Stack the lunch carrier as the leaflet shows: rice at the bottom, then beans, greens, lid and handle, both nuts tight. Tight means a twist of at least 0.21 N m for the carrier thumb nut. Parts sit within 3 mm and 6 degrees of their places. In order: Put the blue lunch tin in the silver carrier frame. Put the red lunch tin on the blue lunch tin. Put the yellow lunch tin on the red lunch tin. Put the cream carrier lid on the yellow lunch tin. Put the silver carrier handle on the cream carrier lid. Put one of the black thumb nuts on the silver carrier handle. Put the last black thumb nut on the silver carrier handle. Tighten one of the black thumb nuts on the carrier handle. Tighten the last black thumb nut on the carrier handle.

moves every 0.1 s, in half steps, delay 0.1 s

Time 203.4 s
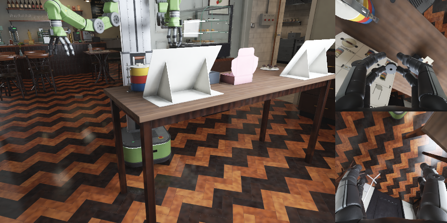C520 R341526583500600500590500457126t518426647i518574647m482574647r482426647e376487648 L511516597501600500546500589022t518519646i518481647m482481647r482520647e500481669

B499496504
B498495505
B497493506
B497492508
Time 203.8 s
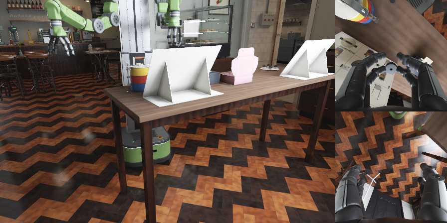C520 R341526582500600500591500459126t518426647i518574647m482574647r482426647e375487647 L511516599500600500545500590022t518519646i518481647m482481647r482520647e498481670

B498491509
Lr500483494 B497491509
B497490509
Lm500516493 B496490510
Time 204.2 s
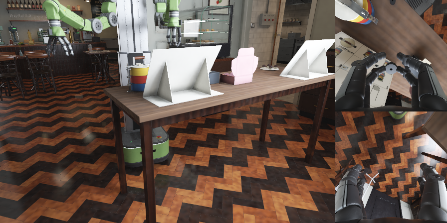C520 R341526579500600500592500461126t518426647i518574647m482574647r482426647e373487645 L510516600501600500542500591022t518519646i518481647m482481647r482520647e495481671

B496490511
B496490510
B497490510
Lm500516494r500483493 B497490509
